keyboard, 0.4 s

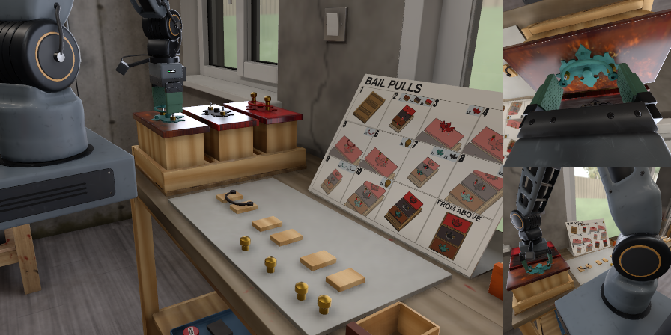R -210 192 1061, 0 100 0, -49 0 87, 89. Base. Camera 376, 0 32 95, 100 0 0

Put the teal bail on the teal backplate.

> f9 x10
